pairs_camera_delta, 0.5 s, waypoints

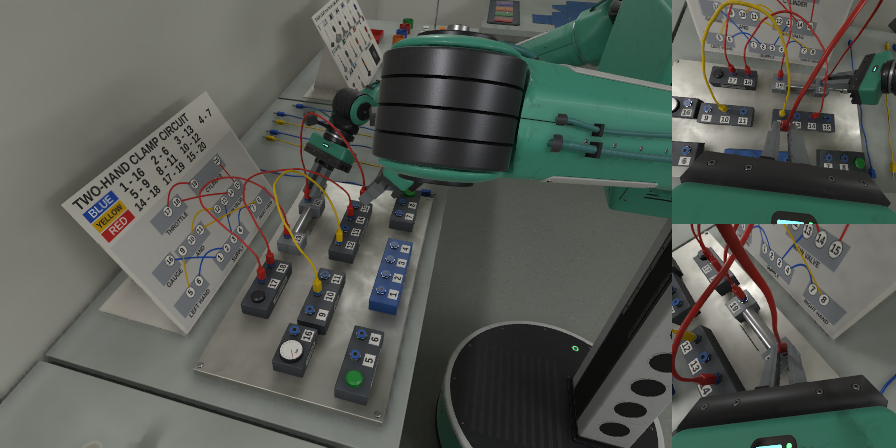R -56 -76 1045, -45 88 17, -69 -46 56, 12. L 59 -54 837, -54 48 69, 37 -61 71, 12. Base. Camera 684, -1 -76 -65

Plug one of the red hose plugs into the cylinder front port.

R: position x=+0 y=-3 z=-1 rotation rx=-0.4 ry=-0.5 rz=+0.6 grip=+14 | L: position x=+1 y=-1 z=+1 grip=-12 | base forward=+0 left=+0 turn_left=+0.0
